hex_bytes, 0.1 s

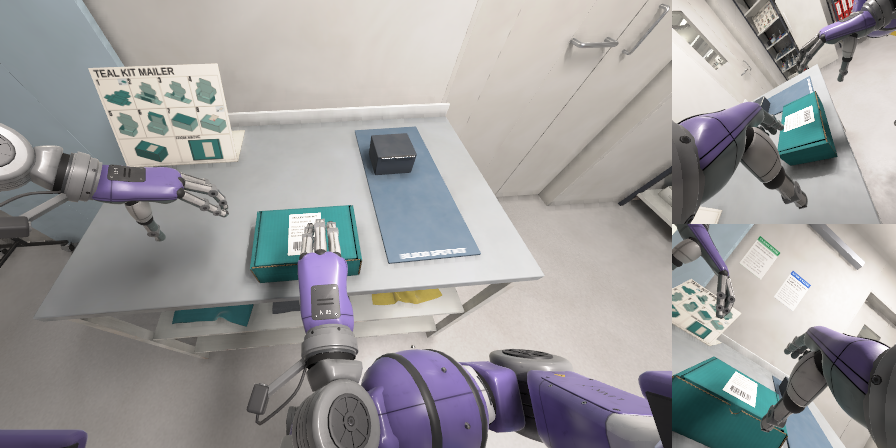R -33 369 187, -5 71 70, -5 -70 71, 96, tips 15 -11 123, 21 104 124, 4 105 125, -12 105 122. L -260 354 257, 13 99 6, -90 14 -41, 96, tips 15 12 123, 21 -104 125, 4 -106 125, -13 -104 122. Base. Head 0 54. Camera 1373, 0 81 58, 100 0 0

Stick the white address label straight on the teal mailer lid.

7F382E7ED7E77F67F3000800800800800800800800800800800800800800800800800800800000800800800800800800800800800800800800800800800800800
